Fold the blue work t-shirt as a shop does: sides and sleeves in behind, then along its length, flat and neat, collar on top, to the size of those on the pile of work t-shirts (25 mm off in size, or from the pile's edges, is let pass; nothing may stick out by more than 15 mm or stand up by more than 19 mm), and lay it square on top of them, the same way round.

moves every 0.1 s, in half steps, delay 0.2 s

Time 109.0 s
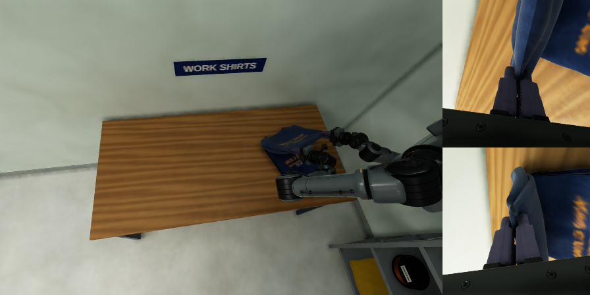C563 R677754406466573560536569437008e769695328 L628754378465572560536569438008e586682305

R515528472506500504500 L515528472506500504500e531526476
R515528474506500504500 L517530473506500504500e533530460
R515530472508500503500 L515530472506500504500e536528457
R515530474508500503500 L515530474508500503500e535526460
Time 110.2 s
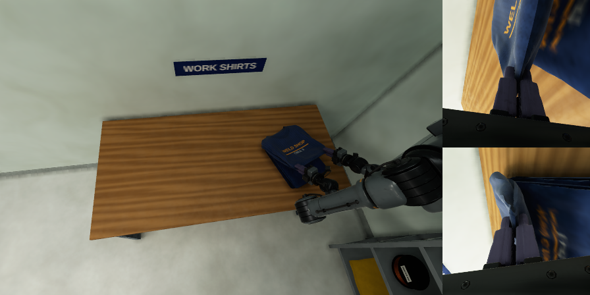C563 R687774389460559570530580449008e774691323 L638774361460559570529581449008e610696284

R514530475508500503500 L515530474506500504500e546510470
R514528475506500504500 L515528474506500504500e548508474
R514528477506500504500 L512528476506500504500e547506477
R512528478506500504500 L512526478508500503500e548506480
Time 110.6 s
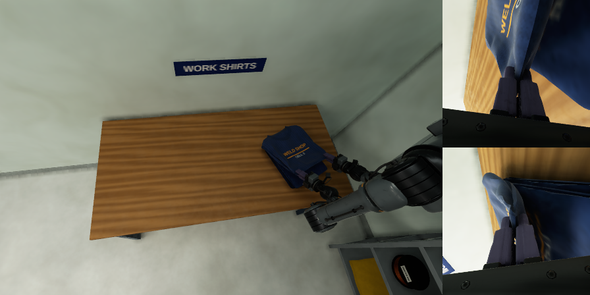C563 R690781383458554573527584453008e771691321 L641781355458554573527584453008e621699278

R511526478506500504500 L512526478506500504500e549504482
R511524480505500502500 L512526478505500502500e550502484
R511522480505500502500 L513522479505500502500e549502488
R511522480505500502500 L511522480506500504500e547500498
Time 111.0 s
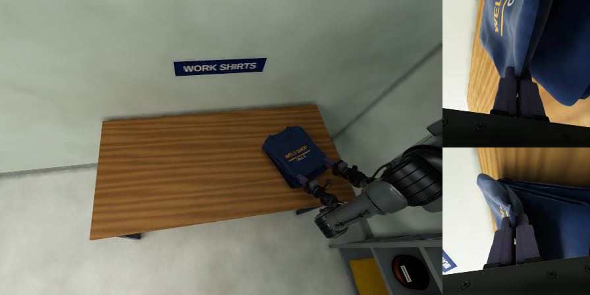C563 R692787378457550575524587457008e767692320 L644787350456549575524587457008e632700274

R510522483505500502500 L508520484e545502503
R509520485505500502500 L509518485503498503500e543500504
R508516488503500503500 L507516486505498502500e544500506
R507514486503500501500 L508514488e537500506
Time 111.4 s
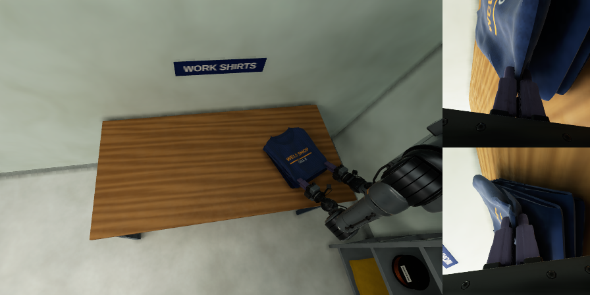C563 R695791374456546577523589460008e762693320 L646791346455546577523589460008e642700274

R505508491 L505510491501500502500
hold
hold
hold
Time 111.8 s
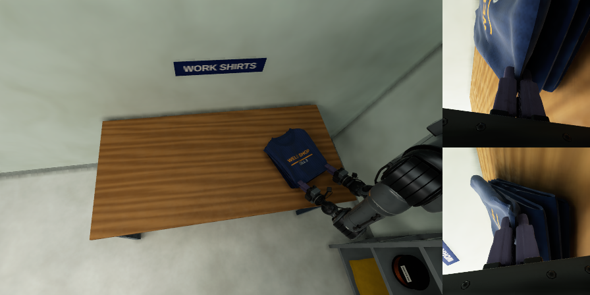C563 R696794372455544578522590462008e760693320 L647794344454543578521590462008e648700276

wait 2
R499500498500500500519 L500500500500500500519
hold
R500500500
hold
L501502497
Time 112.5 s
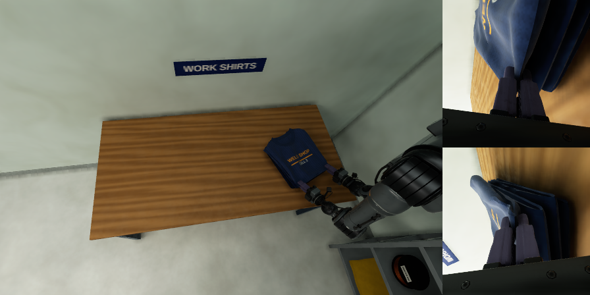C563 R696794372455544578522590462008e760693320 L647794344454543578521590462012e647700276

hold
hold
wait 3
R506498489501500502504 L505500491499502498505
R512494478501498502503 L510498483498502496503
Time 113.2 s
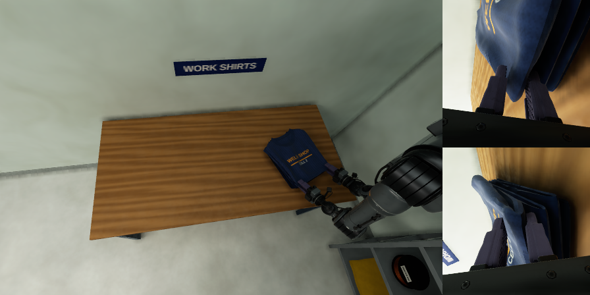C563 R696794372455544578522590462027e760693320 L647794344454543578521590462027e648700275

R515492472 L515496474e503494475
R515490474500500500506 L515494472500500500505e509492475
R515488474499500498500 L512490478500500500500e505494476
R515484474497500497507 L511488478497500499503e498492473
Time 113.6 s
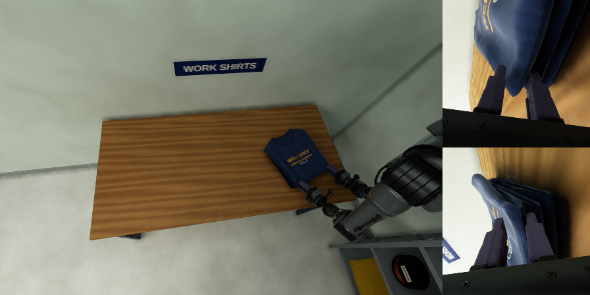C563 R698792368454543578521590462029e762691317 L649793340456544578523590462032e648699271

R515480474494500496500 L514484477497500497500e493490466
R514478477492500497506 L514482477495500498504e490488459
R507478486490500496500 L509482481492500497500e483488459
R503476497489500494506 L505480487492500497504e477488464
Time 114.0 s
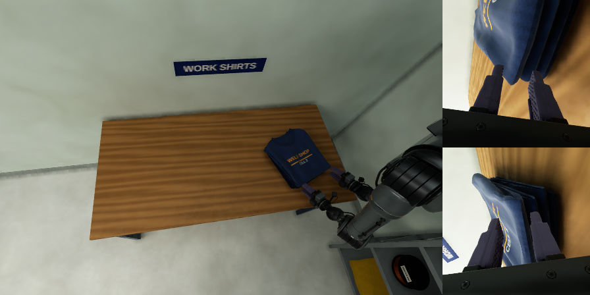C563 R702789362456547576524588459042e770687314 L652790335456546577524589460039e646697263

R504474505488500492500 L502478495492500497500
R505472507485500491506 L503478497490502496504
R506472510484500492500 L502478499487504499500
R505472513481500491506 L497478499486506502505
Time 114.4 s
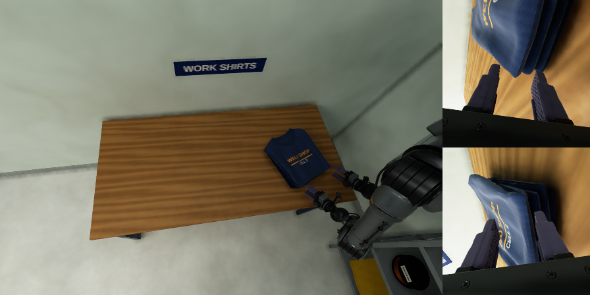C563 R703783362458557571528583451054e779683313 L654786333458553574526585454047e640694256

R509470516480500489500 L501476502483508501500
R509468518480500489505 L500476500482510503505
R508468519480500489500 L500476500480512504500
R508470520480500489504 L501476502478512505505
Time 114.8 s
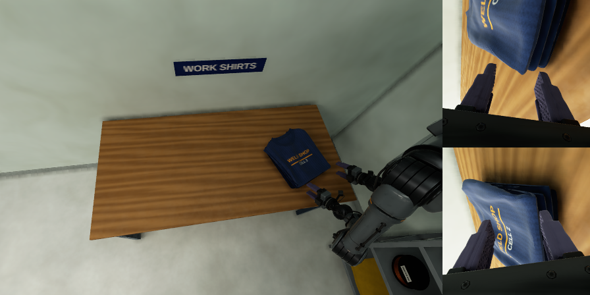C563 R704777365464569562535572440065e787679314 L654780333461561569523579443057e633692252

R506470519481500491500 L497476503479514506500
R506468521483500490504 L499476503477516507504
R504470520485500491500 L498476501477516507500
R502470521485500491503 L499478503479518506503
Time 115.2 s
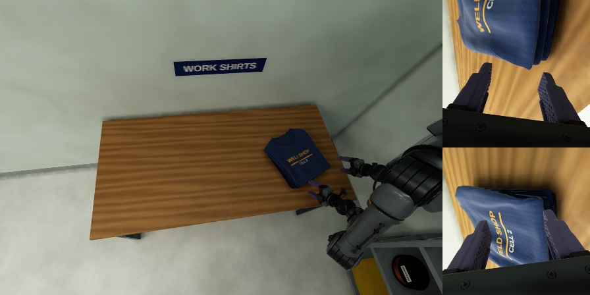C563 R706770369470581551540559430073e791677316 L654775333465571562513569429066e627690250

R501470523485500491500 L499480503478518505500
R500470526486500493503 L497480503480518504504e477498507
R498472527486502493500 L497480503481518506500
R499472529485502491503 L498482505483518505503
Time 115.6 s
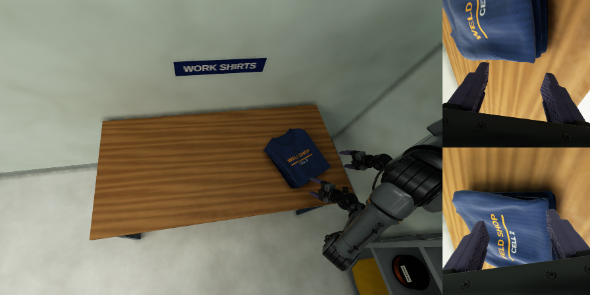C563 R707763374476588541544548424079e791678318 L653770333470579553500556417073e622689251

R497470529485500491500 L498482505483520505500
R497470529486500493500 L497482508481520506503
R496472532486500493500 L495482509480520504500
R496474532486500493505 L496482510482522503503
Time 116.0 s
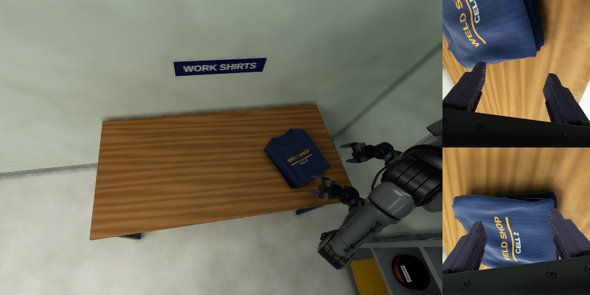C563 R706756380482593531547536419082e788682321 L653766334474585546485543411079e619689252

R492472533488500492500 L493484509484524504500
R492474533488500492500 L494484511484524504503
R491474536489500494500 L493484514484524504500
R493476535489500494504 L493486514484524504500e486508525
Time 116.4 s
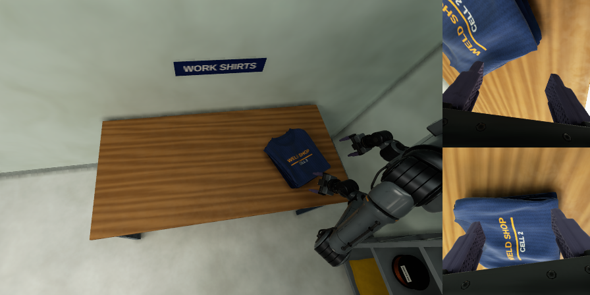C563 R705750387487597522548526416087e783690335 L652762336479590538468530410085e617690255

R495478536489500494500 L492486512484524504500
R494478537489500494500 L492486512484524502504
R493478535491500493500e486502571 L494488511486524502500
R491478536491500495500e481502560 L492488516488524503500
